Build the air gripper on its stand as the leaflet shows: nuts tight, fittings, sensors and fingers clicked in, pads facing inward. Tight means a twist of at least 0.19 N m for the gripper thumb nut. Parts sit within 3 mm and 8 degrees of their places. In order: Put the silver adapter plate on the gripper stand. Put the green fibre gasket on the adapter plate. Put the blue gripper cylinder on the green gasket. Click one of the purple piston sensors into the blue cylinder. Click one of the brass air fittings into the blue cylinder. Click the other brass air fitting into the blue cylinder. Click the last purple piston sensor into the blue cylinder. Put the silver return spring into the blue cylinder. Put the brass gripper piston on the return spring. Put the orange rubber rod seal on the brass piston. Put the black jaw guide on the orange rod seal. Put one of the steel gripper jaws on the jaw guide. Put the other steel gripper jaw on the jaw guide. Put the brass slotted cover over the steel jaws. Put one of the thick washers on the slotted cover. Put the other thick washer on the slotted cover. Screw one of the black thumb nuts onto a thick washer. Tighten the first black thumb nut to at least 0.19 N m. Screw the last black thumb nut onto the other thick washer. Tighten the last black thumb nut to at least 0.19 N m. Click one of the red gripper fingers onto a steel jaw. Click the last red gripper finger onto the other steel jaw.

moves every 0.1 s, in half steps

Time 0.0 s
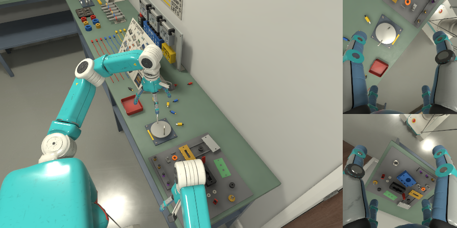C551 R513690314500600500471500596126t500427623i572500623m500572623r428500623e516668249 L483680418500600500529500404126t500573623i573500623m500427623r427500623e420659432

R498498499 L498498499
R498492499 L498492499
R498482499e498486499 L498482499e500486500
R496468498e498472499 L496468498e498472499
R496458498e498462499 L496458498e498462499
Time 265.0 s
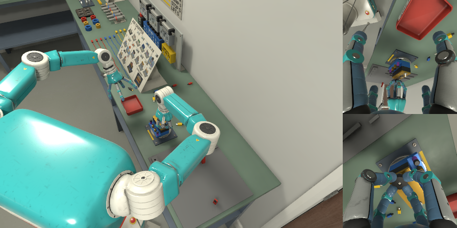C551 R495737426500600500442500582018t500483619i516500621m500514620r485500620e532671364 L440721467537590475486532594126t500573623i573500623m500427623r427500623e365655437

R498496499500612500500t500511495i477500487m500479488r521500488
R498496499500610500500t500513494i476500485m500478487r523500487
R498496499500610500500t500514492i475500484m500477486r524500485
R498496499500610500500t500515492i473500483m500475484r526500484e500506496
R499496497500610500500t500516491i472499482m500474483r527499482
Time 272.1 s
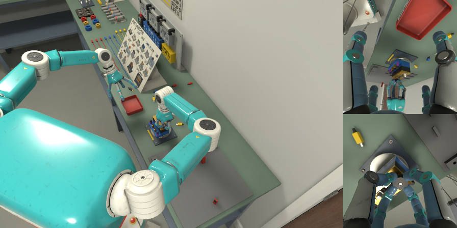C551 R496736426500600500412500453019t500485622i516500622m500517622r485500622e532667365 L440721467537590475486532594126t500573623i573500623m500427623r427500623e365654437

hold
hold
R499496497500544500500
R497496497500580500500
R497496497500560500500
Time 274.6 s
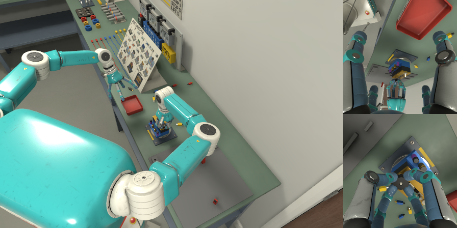C551 R496737426500600499450501586019t500485621i517500622m500517622r485500621e532672364 L440721467537590475486531594126t500573623i573500623m500427623r427500623e365655437

hold
Rt500519488i471500480m500471480r526500482
R496496500t500507497i489500495m500489495r510500495
R496494500t500499500i501500500m500501500r499500500
Rt500498500i502500500m500502500r499500500
Rt500498499i503500500m500503500r498500499
Rt500498499i503500500m500503500
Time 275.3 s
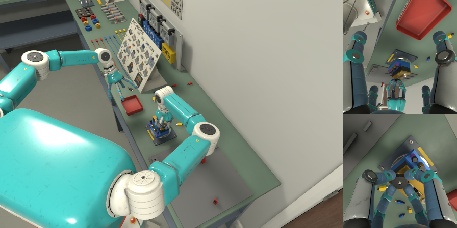C551 R495736426500600500451500587024t500481622i519500622m500518622r482500622e531672364 L440721467537590475486532594126t500573623i573500623m500427623r427500623e365655437

Rm500504500
Rr499500500
Rm500504501
hold
Rt500501500
R499490497m500504501
R501480498
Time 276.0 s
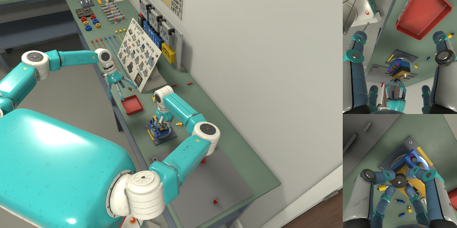C551 R495735426500600500451500587029t500481621i522500623m500522622r480500622e532672364 L440721467537590475486532594126t500573623i573500623m500427623r427500623e365655437

R508464497500498500500m500501501
R518456493500492500500t500498501i501500500r498500501
R542468484500480500500t500497501r497500501
R568490475500470500500t500497501m500500501r497500501
R590518466500460500500t500497501i501500501e551496450
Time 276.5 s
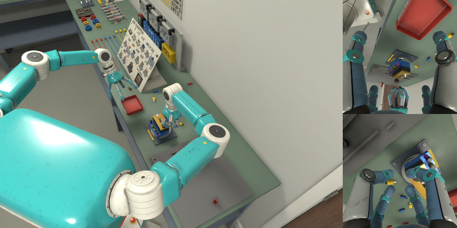C551 R507729422500600500436500577032t500478622i523500623m500523623r478500623e539668360 L440721467537590475486532594126t500573623i573500623m500427623r427500623e365655437

R604538459500452500500m500501500r498500501e552500442
R612548456500448500500e549504439
R609546457500450500500
R602542458500454500500
R585536461500458500500
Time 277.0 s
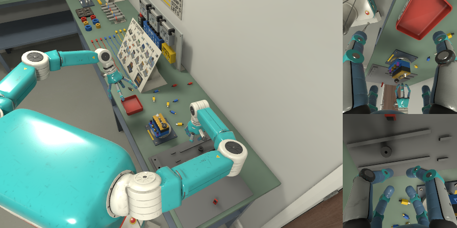C551 R535742411500600500409500542034t500476623i523500624m500524623r477500623e550669344 L440721467537590475486532594126t500573623i573500623m500427623r427500623e365655437

R561526470500470500500
R538514480500482500500
R517506490501490498500
R503500497
R499498497500500500500
hold
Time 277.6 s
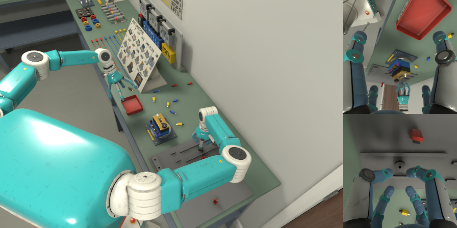C551 R543745407500600500404500530034t500476623i523500624m500524623r477500623e553670339 L440721467537590475486532594126t500573623i573500623m500427623r427500623e365655437

R499498497
R499508497
R498522495
R500538491
R501548492500502500500
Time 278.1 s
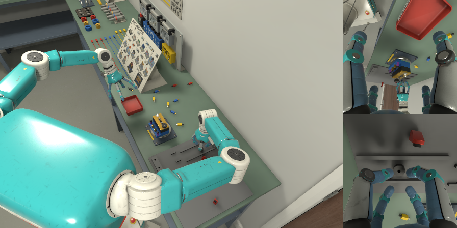C551 R543751406500600500405500530034t500476623i523500624m500524623r477500623e552672339 L440721467537590475486532594126t500573623i573500623m500427623r427500623e365655437

R503544493
R500534496
R501520498
R501510498
hold
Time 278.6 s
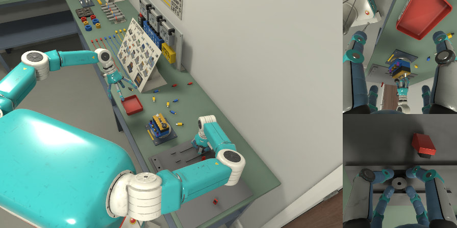C551 R543758406500600500405500531033t500477622i523500623m500524623r477500623e550677339 L440721467537590476486531594126t500573623i573500623m500427623r427500623e365655437

Ri501500500
Rt500498501
Ri502500500
hold
R499508502t500497502
R498512504i502500500
R499510502t500497502
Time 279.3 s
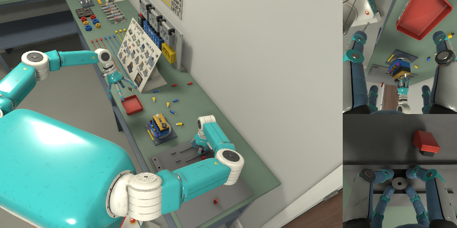C551 R543760407500600500405500531034t500477623i523500623m500524623r477500623e549678340 L440721467537590475486532594126t500573623i573500623m500427623r427500623e365655437

hold
Rr499500500
Ri502500501
Rt500504500i498500501m500496500r505500500
Rt500506500i497500501m500495500
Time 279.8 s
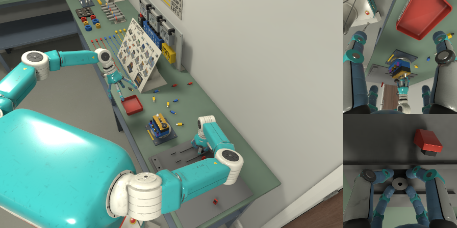C551 R543760407500600500405500531031t500478624i522500623m500522623r478500623e549678340 L440721467537590475486531594126t500573623i573500623m500427623r427500623e365655437

Rt500506499i496500500r505500500
Rt500505499i495500500m500495500r504500500
Rt500505497i493500497m500493497r507500497
Rt500513494i482500491m500482491r518500491
Rt500520489i473500483m500473483r527500483
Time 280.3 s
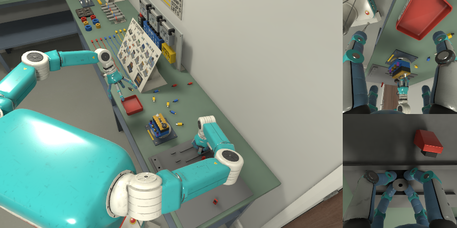C551 R543760407500600500405500531021t500484622i518500622m500518622r484500622e549678340 L440721467537590475486532594126t500573623i573500623m500427623r427500623e365655437

R499496497t500520488i471500481m500471481r528500481
R499490497
R501478498i473500483r527500482
R498458499m500473482
R496438500i473500482e515464496
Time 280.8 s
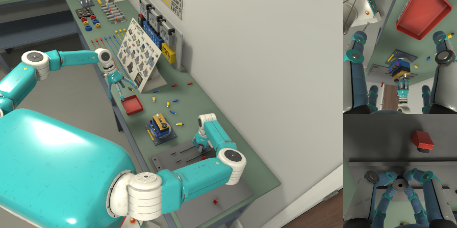C551 R543754407500600500405500531019t500484622i517500622m500517622r484500622e551676340 L440721467537590475486532594126t500573623i573500623m500427623r427500623e365655437

R492422503500496500500e517454497
R489416506500488500500
R477430512500476500500
R463446523500462500500
R449468532500448500500
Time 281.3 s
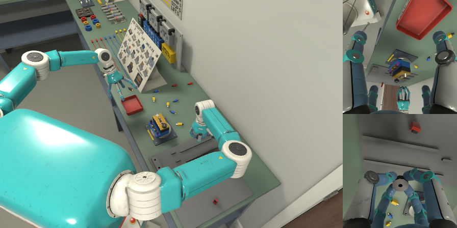C551 R537737411500600500400500508019t500484622i517500622m500517622r484500622e553666341 L440721467537590475486532594126t500573623i573500623m500427623r427500623e365655437

R438480540500438500500
R437484544500434500500
R437482544500432500500
R434482541500432500500
R432484540502432501500
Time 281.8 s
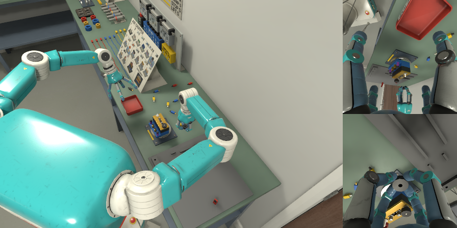C551 R519733423500600500415500448019t500484622i517500622m500517622r484500622e544665354 L440721467537590475486531594126t500573623i573500623m500427623r427500623e365655437

R434486541502432501500
R433486542500432500500
R433486542500432500500e444492552
R432488540500432500500e445488545
R434486541503432499500
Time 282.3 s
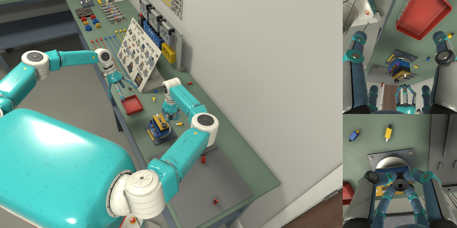C551 R501730435500600500463500407019t500484622i517500622m500517622r484500622e530664368 L440721467537590475486532594126t500573623i573500623m500427623r427500623e365654437

R436486541503434499500
R439490539500438500500
R443498534500446500500
R458504525502460501500
R474508515502474501500
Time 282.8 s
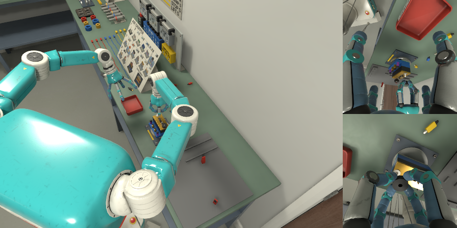C551 R487730444499600500511500401019t500484622i517500622m500517622r484500622e513664377 L440721467537590475486532594126t500573623i573500623m500427623r427500623e365655437

R488506508500486500500
R495504502
R498502499
hold
hold
hold
